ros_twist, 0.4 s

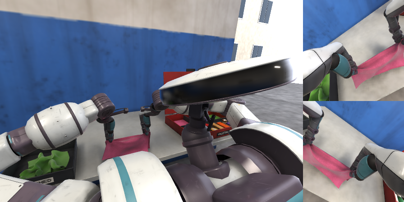R 656 -56 946, 0 3 -100, 100 7 0, 1, tips 19 39 154, 26 59 153, 6 61 154. L 657 148 946, -1 -4 -100, -100 7 0, 0, tips 21 -43 154, 29 -56 152, 6 -63 154. Base. Camera -70 241 1361, 87 -40 -28, -41 -91 2

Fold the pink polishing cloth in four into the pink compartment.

right_twist: {linear: {x: 0.082, y: -0.002, z: -0.041}, angular: {x: -0.01, y: 0.08, z: 0.00}}
right_gripper: {position: 0.000}
right_thumb: {thumb_x: 0.000, thumb_y: 0.000, thumb_z: 0.000}
right_index: {index_x: 0.000, index_y: 0.000, index_z: 0.000}
right_middle: {middle_x: 0.000, middle_y: 0.000, middle_z: 0.000}
left_twist: {linear: {x: 0.084, y: 0.000, z: -0.042}, angular: {x: -0.01, y: 0.07, z: 0.00}}
left_gripper: {position: 0.000}
left_thumb: {thumb_x: 0.000, thumb_y: 0.000, thumb_z: 0.000}
left_index: {index_x: 0.000, index_y: 0.000, index_z: 0.000}
left_middle: {middle_x: 0.000, middle_y: 0.000, middle_z: 0.000}
cmd_vel: {linear: {x: 0.000, y: 0.000}, angular: {z: 0.000}}
